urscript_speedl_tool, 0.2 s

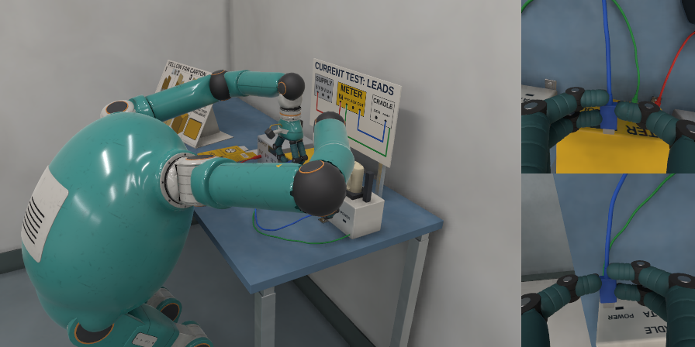R 153 576 960, -3 100 0, -42 -2 91, 8, tips 0 -15 129, 12 7 130, -12 13 131. L 83 533 1157, 0 100 0, -57 0 82, 8, tips 0 15 128, 12 -7 130, -12 -13 131. Base. Camera 668, 0 43 90, 100 -1 0

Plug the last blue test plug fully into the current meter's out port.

speedl(in_tool([-0.073, 0.037, 0.150, -0.03, 0.08, -0.23]), a=5) # right
rq_move(255) # right
set_thumb([0.000, 0.000, 0.000]) # right
set_index([0.000, 0.000, 0.000]) # right
set_middle([0.000, 0.000, 0.000]) # right
speedl(in_tool([-0.001, 0.006, 0.083, -0.01, 0.00, 0.14]), a=5) # left
rq_move(255) # left
set_thumb([0.000, 0.000, 0.000]) # left
set_index([0.000, 0.000, 0.000]) # left
set_middle([0.000, 0.000, 0.000]) # left
set_base([0.000, 0.000, 0.00])
